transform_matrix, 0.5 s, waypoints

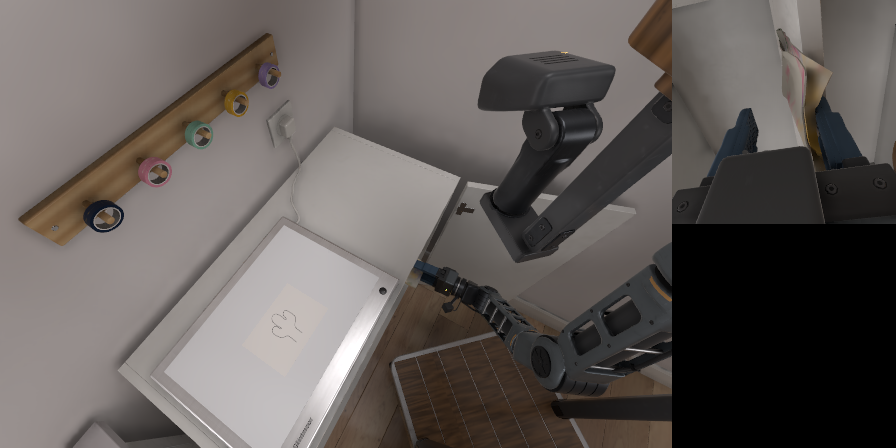R 586 154 476, 69 71 -11, -8 -8 -99, 56. Camera 242 479 1446, 51 -9 -85, -22 -97 -4
matrix: 0.719 -0.079 0.691 0.586 -0.695 -0.076 0.715 0.154 -0.004 -0.994 -0.109 0.476; gripper: 0.056

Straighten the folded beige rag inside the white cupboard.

matrix: 0.714 0.118 0.690 0.572 -0.700 0.133 0.701 0.141 -0.009 -0.984 0.178 0.489
